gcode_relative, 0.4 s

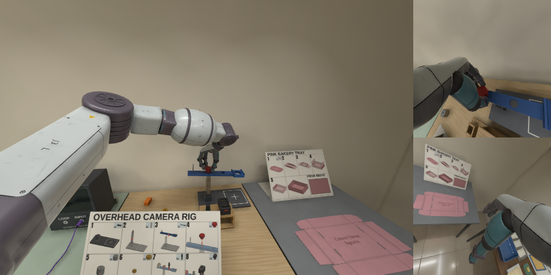R 619 -607 1246, 0 0 -100, 100 0 0, 119, tips 21 -13 152, 30 130 154, 6 130 155. L 868 322 1052, -2 2 -100, -31 -95 -1, 31, tips 22 -32 153, 30 -83 155, 6 -84 154. Base. Head 25 17. Camera 216 39 1450, 87 40 -30, 42 -91 0

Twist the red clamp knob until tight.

T2 G91 G1 X-1.1 Y-2.9 Z0.0 A-0.5 B0.2 C-42.8 S16.7
